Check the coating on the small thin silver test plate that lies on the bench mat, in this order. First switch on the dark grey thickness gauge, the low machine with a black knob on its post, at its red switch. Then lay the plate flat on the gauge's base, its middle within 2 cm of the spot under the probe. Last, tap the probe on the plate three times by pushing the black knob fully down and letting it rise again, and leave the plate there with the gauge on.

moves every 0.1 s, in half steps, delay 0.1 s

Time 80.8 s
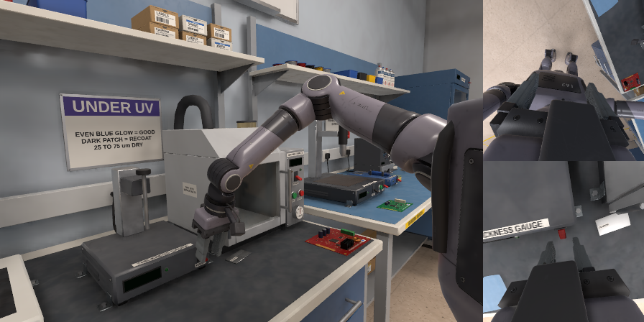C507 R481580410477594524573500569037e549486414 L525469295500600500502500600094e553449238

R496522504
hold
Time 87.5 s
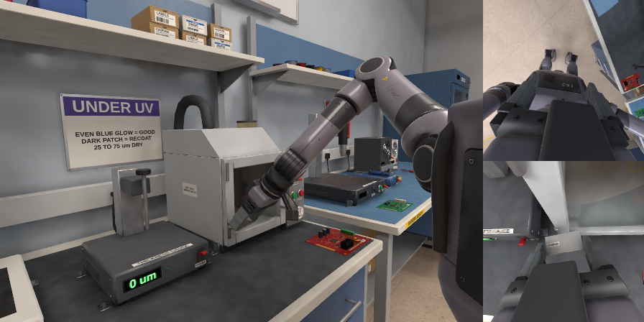C507 R502567432448576538560501580074e583476418 L525469295500600500502500600094e553449238

hold
hold
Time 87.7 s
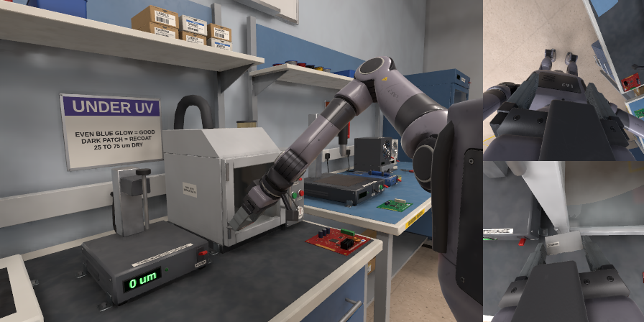C507 R502567432448576538560501580074e583476418 L525469295500600500502500600094e553449238

R491498481500502500500
R478496461500504500500
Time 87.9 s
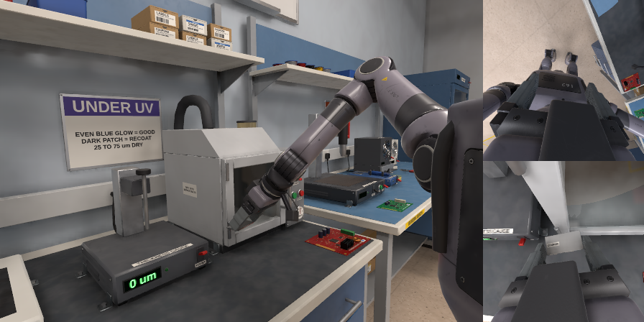C507 R502567432448576539560501580074e583476418 L525469295500600500502500600094e553449238

R464496436500508500500
R451494417500510500500e435524508
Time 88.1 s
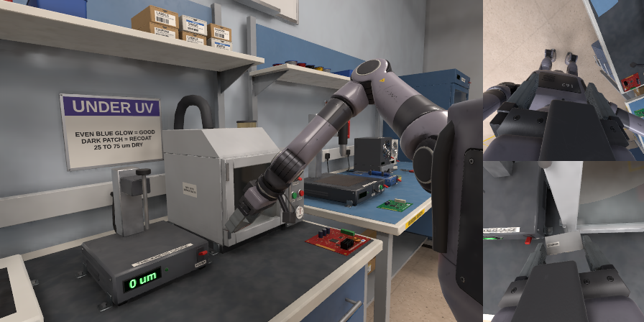C507 R499567426449576540562500579074e581477418 L525469295500600500502500600094e553449238

R445494409500508500500e414514493
R441492408500508502500e401498472
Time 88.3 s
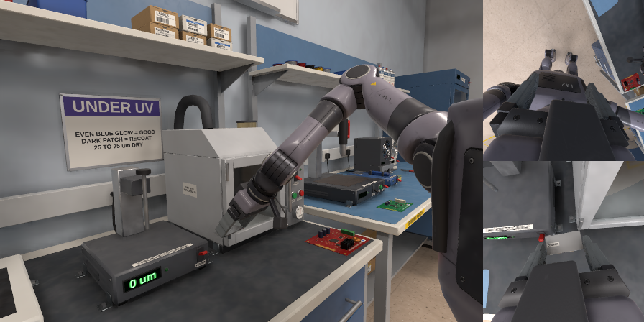C507 R494566420450576542564500577074e574480419 L525469295500600500502500600094e553449238

R426494424498508502500
R409498445498508500500e398502454
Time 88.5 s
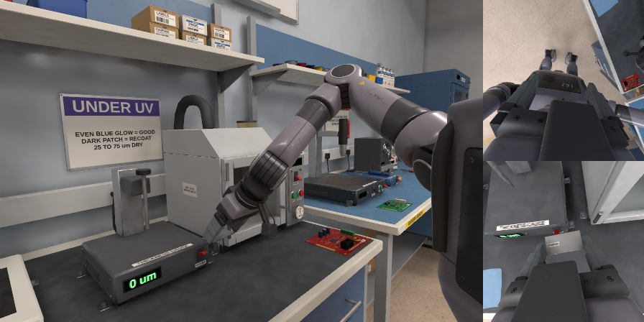C507 R487566408452576544567500574074e563480417 L525469295500600500502500600094e553449238

R397502474498506500500e414520463
R394504502498506502500e430528470
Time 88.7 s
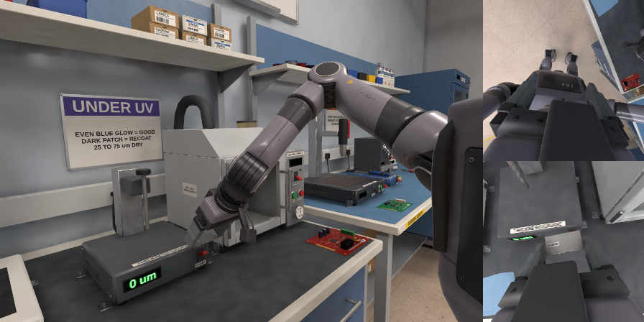C507 R476566403454576546570500571074e552479411 L525469295500600500502500600094e553449238

R395504520498504502500e441538479
R400504526500502502500e445538477
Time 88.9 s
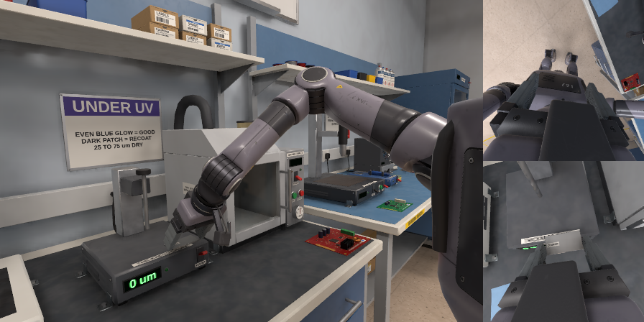C507 R465567404455576546572500570074e544482408 L525469295500600500502500600094e553449238

R414508535500502502500e453534477
R429508542e463530482
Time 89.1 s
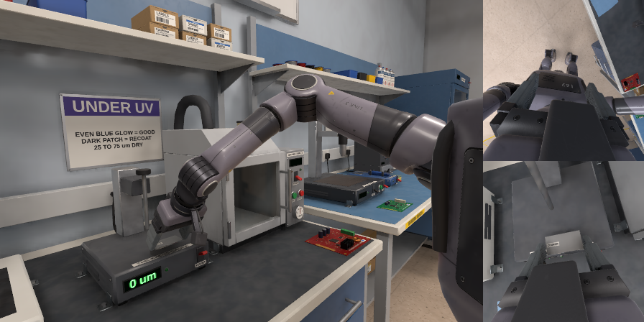C507 R455568407455576547573500569074e538487405 L525469295500600500502500600094e553449238

R443512547e473530488
R457514544e478526491
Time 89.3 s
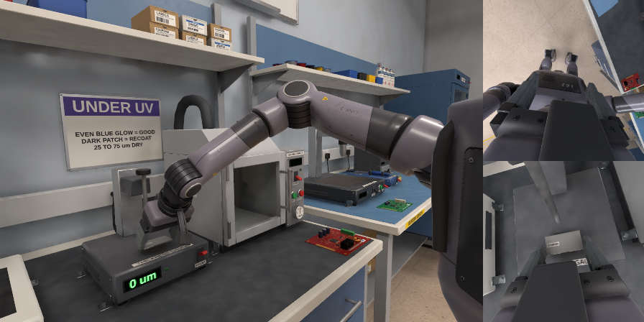C507 R448569412456576547573501568074e533490403 L525469295500600500502500600094e553449238

R474518531e486522495
R489516513e492516500
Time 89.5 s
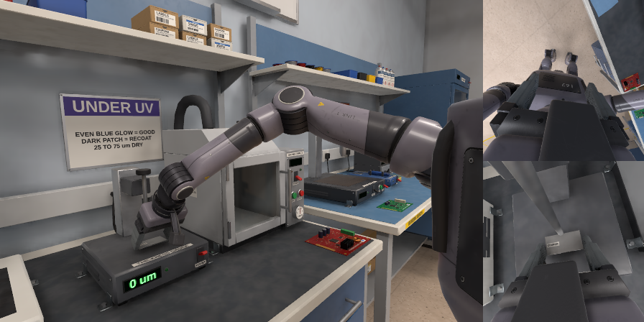C507 R444571416455576547573501568074e531493402 L525469295500600500502500600094e553449238

R496510504
hold
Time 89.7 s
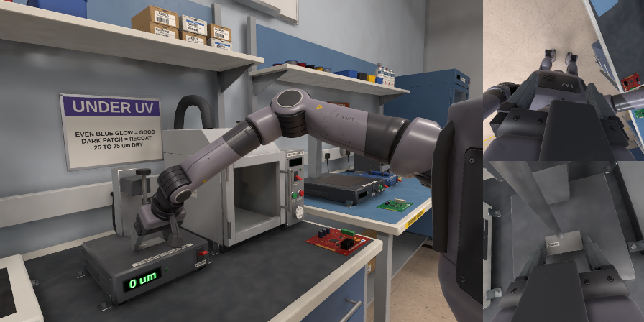C507 R444572416455576548573500569074e530495402 L525469295500600500502500600094e553449238

hold
hold
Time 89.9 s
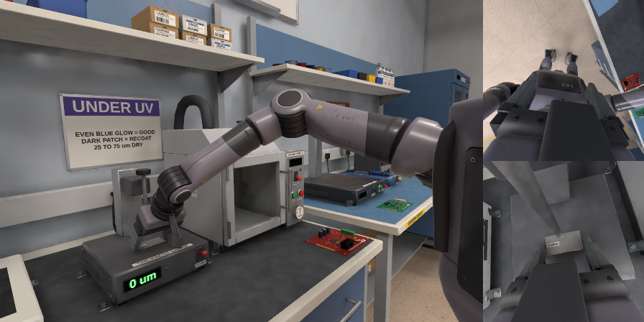C507 R444572416455576548573500569074e530495402 L525469295499600500502500600094e553449238

R498504502498500500517
R498502502
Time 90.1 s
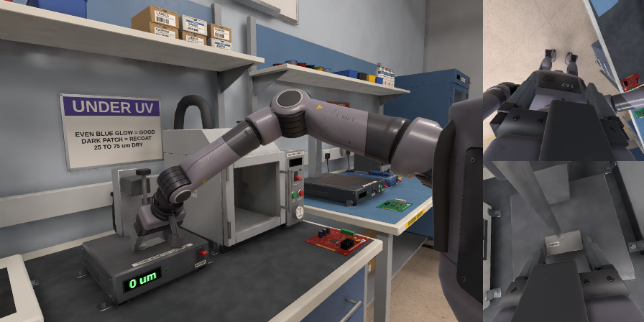C507 R444572416455576548573500568074e530495402 L525469295500600500502500600094e553449238

hold
hold
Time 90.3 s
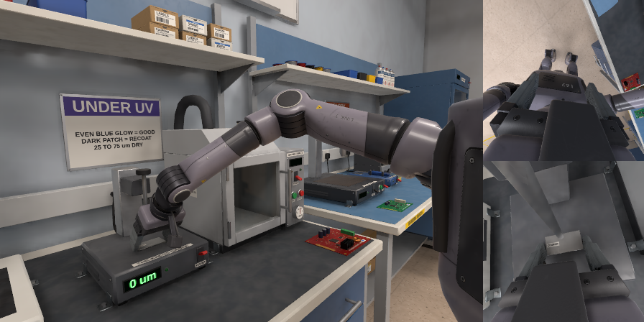C507 R443573416456576548573500568079e529495401 L525469295500600500502500600094e553449238

R502502506
hold
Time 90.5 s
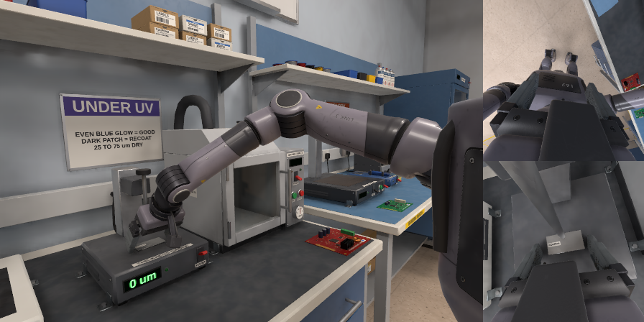C507 R443572416456576547573500568091e529495401 L525469294500600500502500600094e553449238

hold
R508486498
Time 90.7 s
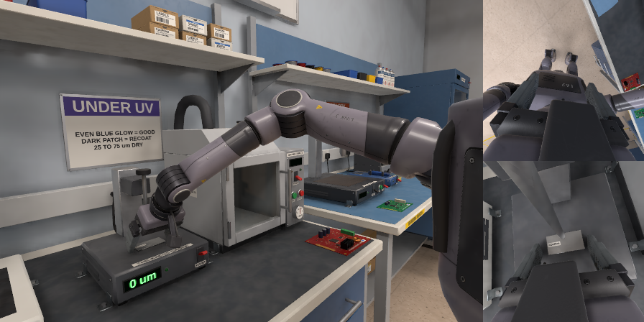C507 R443572416455576547573500569091e530495401 L525469295500600500502500600094e553449238

R517466491500500500460
R523436477500498502460
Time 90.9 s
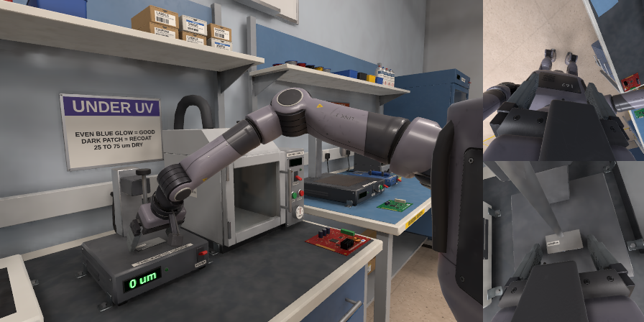C507 R444571416456576547573500568091e530494402 L525469295500600500502500600094e553449238

R530416470498494500460
R525404475494484494500
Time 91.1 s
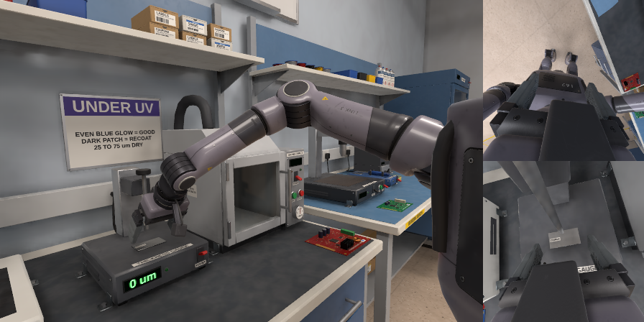C507 R447563412455576546572501569091e533490403 L525469295500600500502500600094e553449238

R517402485493474490460
R513402491491468487460e548480529
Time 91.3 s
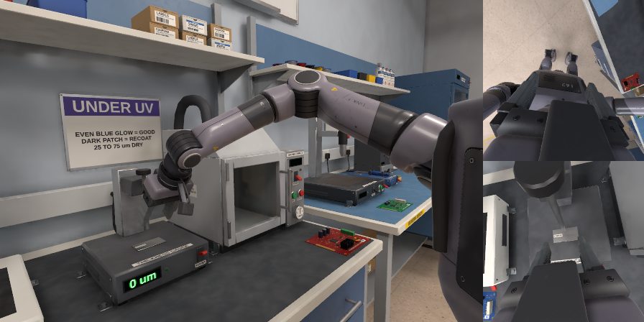C507 R449553410454578541567500574051e538485405 L525469295500600500502500600094e553449238

R511404491491468487460e539490524
R508404492491468485460
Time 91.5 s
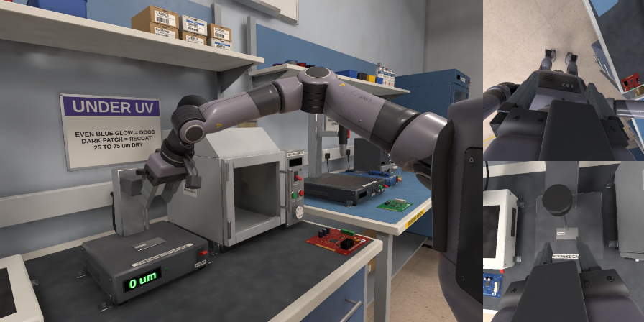C507 R451542409453582533558501582033e544482408 L525469295500600500502500600094e553449238

R504410498493468486482
R485420517493474486500
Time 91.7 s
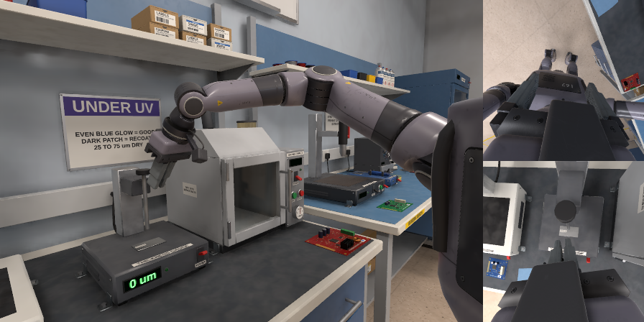C507 R451532408454585525548501588000e547481409 L525469295500600500502500600094e553449238

R466438538495482486500
R460464542497490488500
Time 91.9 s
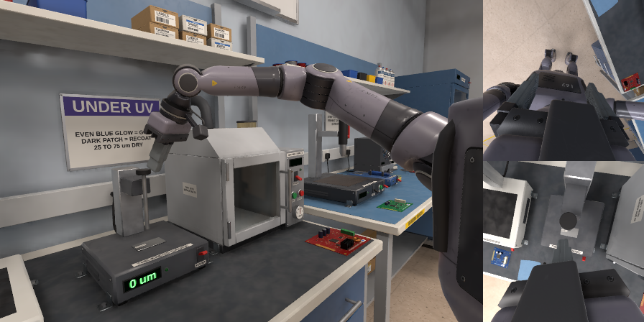C507 R449524411456588518540501592000e546480408 L525469295500600500502500600094e553449238

R466484534498496494500
R481494521
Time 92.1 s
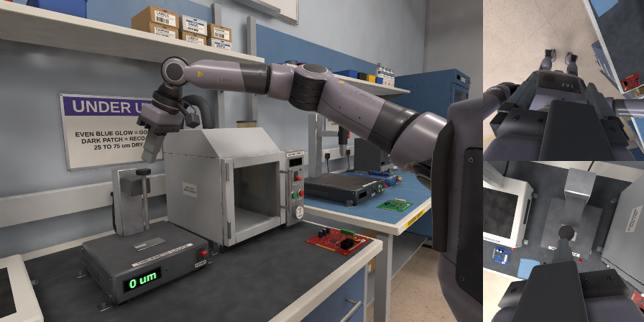C507 R445521415460590516537500593000e540481404 L525469295500600500502500600094e553449238

R494496508500500500500
hold
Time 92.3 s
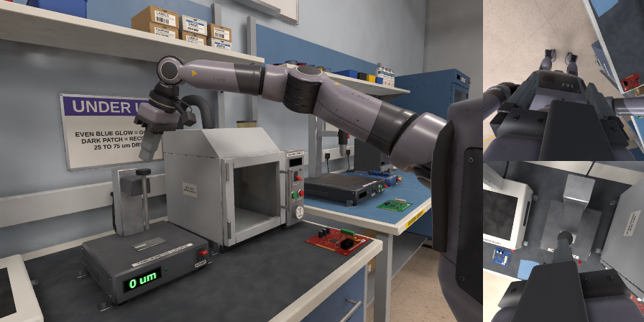C507 R443520417460590516537500593000e536483401 L525469295500600500502500600094e553449238

hold
R498518502
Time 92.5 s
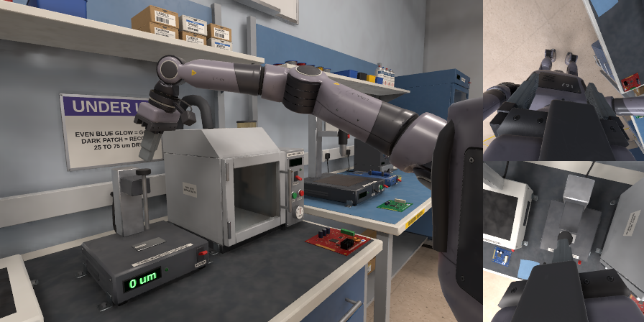C507 R443520417460590516537500593000e536483401 L525469295500600500502500600094e553449238

R498536502
R498552502
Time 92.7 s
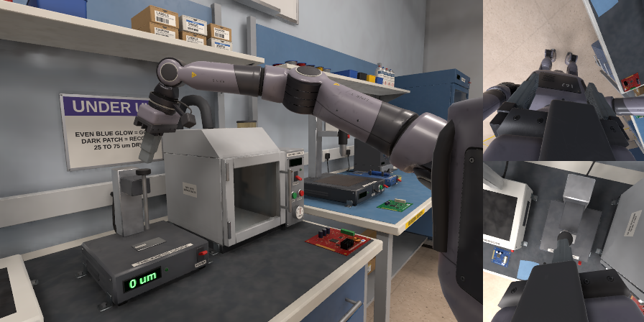C507 R443523417460590516537500593000e536483401 L525469295500600500502500600094e553449238

R498556500
R498554500
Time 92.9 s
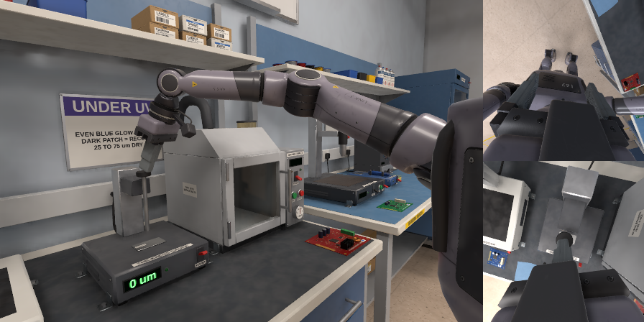C507 R443528417460590516537500593000e537484403 L525469295500600500502500600094e553449238

R498544500
R498526500
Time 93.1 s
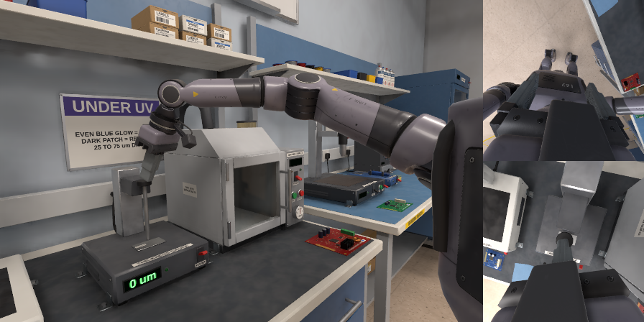C507 R443534417460590516537500593000e537486404 L525469295500600500502500600094e553449238

hold
hold
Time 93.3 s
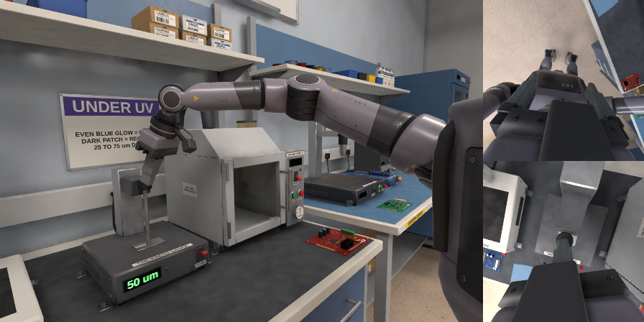C507 R443535417460590516537500593000e537487405 L525469295500600500502500600094e553449238

R498494500
R498480500
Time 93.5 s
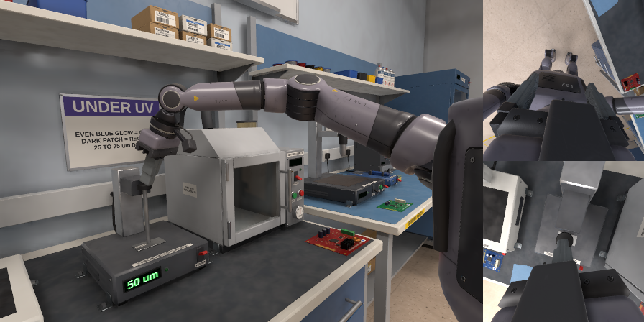C507 R443535417460590516537500593000e537487405 L525469295500600500502500600094e553449238

R498458500
R500446500
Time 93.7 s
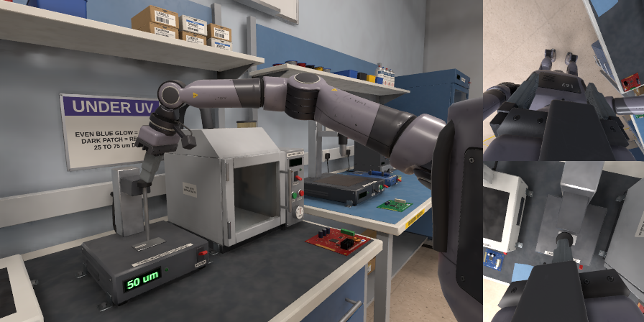C507 R443532417460590516537500593000e537486404 L525469295500600500502500600094e553449238

R500452500
R498468500
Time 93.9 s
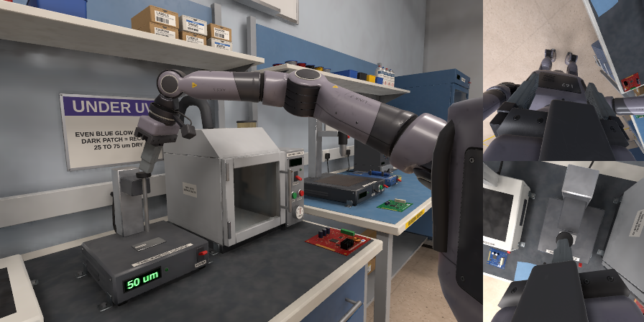C507 R443527417460590516537500593000e537484403 L525469295500600500502500600094e553449238

R498494502
R500522500
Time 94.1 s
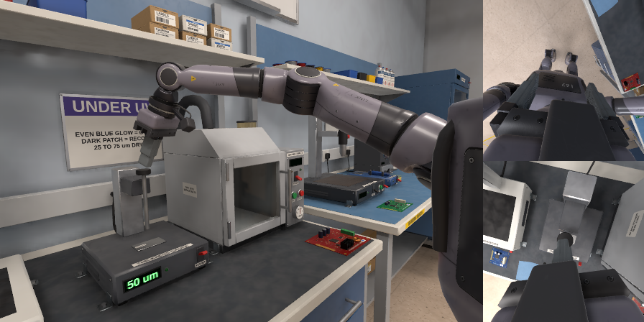C507 R443524417460590516537500593000e536483401 L525469295500600500502500600094e553449238

R500544502e505520518
R500550502e505522518
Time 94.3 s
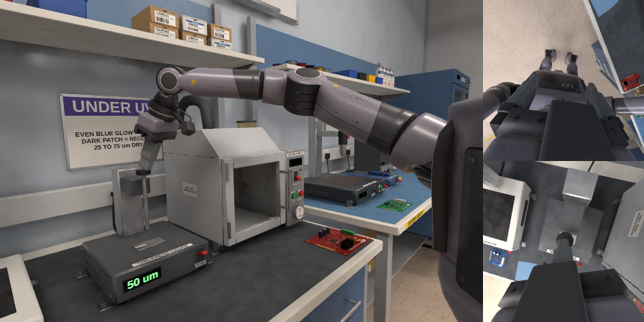C507 R443526417460590516537500593000e536484402 L525469295500600500502500600094e553449238

R500548502
R500538502
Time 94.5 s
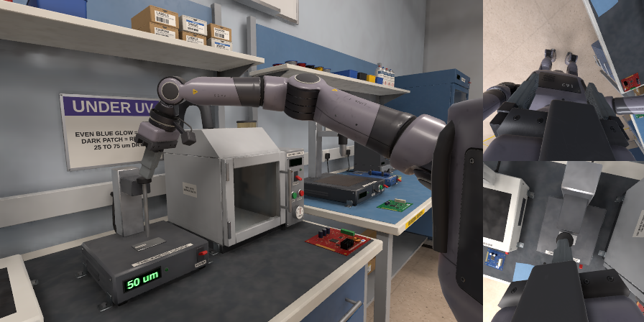C507 R443532417460590516537500593000e537486404 L525469295500600500502500600094e553449238

R500524502
hold
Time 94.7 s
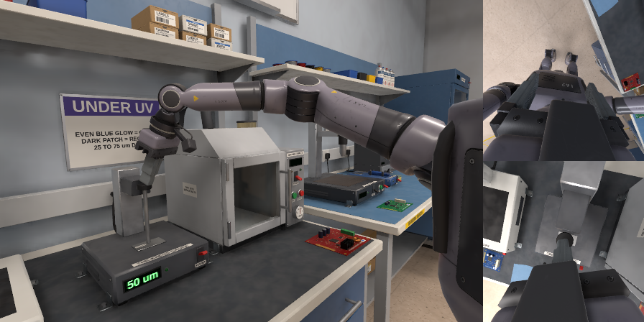C507 R443535417459590516537500593000e537487405 L525469295500600500502500600094e553449238

hold
R500496502
R500482502
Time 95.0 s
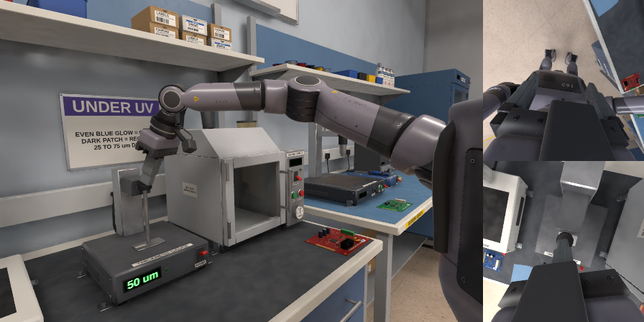C507 R443535417459590516537500593000e537487405 L525469295500600500502500600094e553449238

R500458500
R500444500
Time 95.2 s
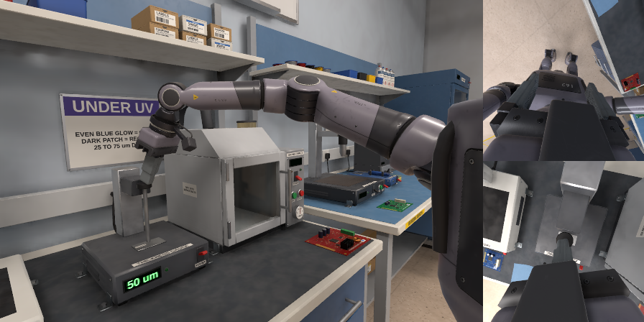C507 R443533417460590516537500593000e537487405 L525469295500600500502500600094e553449238

R500450500
R498466500
